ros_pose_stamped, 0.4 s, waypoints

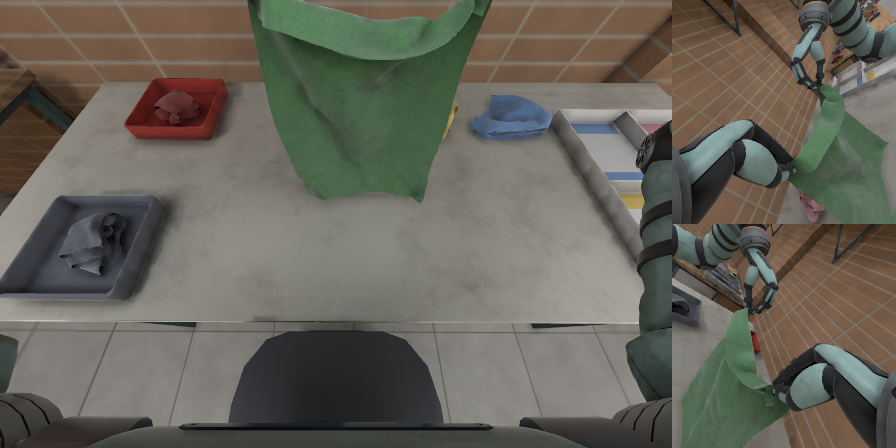R 451 -118 374, 22 22 -95, 66 69 31, 0, tips 13 38 102, 17 46 104, 4 45 104. L 451 67 373, 22 -22 -95, -67 67 -32, 0, tips 11 -35 103, 14 -46 105, 3 -44 104. Base. Head 0 49. Camera 193 0 446, 46 0 -89, 0 -100 0
right_pose: {position: {x: 0.4515, y: -0.1181, z: 0.3736}, orientation: {x: 0.368, y: 0.916, z: 0.144, w: 0.060}}
right_gripper: {position: 0.0000}
right_thumb: {thumb_x: 0.0129, thumb_y: 0.0382, thumb_z: 0.1019}
right_index: {index_x: 0.0166, index_y: 0.0464, index_z: 0.1040}
right_middle: {middle_x: 0.0037, middle_y: 0.0452, middle_z: 0.1039}
left_pose: {position: {x: 0.4508, y: 0.0667, z: 0.3733}, orientation: {x: -0.379, y: 0.911, z: -0.148, w: 0.062}}
left_gripper: {position: 0.0000}
left_thumb: {thumb_x: 0.0109, thumb_y: -0.0348, thumb_z: 0.1032}
left_index: {index_x: 0.0139, index_y: -0.0460, index_z: 0.1049}
left_middle: {middle_x: 0.0034, middle_y: -0.0444, middle_z: 0.1043}
base: {forward: 0.0000, left: 0.0000, turn_left: 0.000}
head: {pan: 0.000, tilt: 0.849}

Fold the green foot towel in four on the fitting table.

right_pose: {position: {x: 0.4146, y: -0.1169, z: 0.3899}, orientation: {x: 0.368, y: 0.914, z: 0.160, w: 0.067}}
right_thumb: {thumb_x: 0.0149, thumb_y: 0.0533, thumb_z: 0.0946}
right_index: {index_x: 0.0166, index_y: 0.0345, index_z: 0.0982}
right_middle: {middle_x: 0.0036, middle_y: 0.0413, middle_z: 0.1014}
left_pose: {position: {x: 0.4147, y: 0.0740, z: 0.3873}, orientation: {x: -0.380, y: 0.909, z: -0.159, w: 0.067}}
left_thumb: {thumb_x: 0.0150, thumb_y: -0.0548, thumb_z: 0.0940}
left_index: {index_x: 0.0169, index_y: -0.0301, index_z: 0.0978}
left_middle: {middle_x: 0.0039, middle_y: -0.0379, middle_z: 0.1010}
base: {forward: 0.0001, left: -0.0001, turn_left: 0.000}
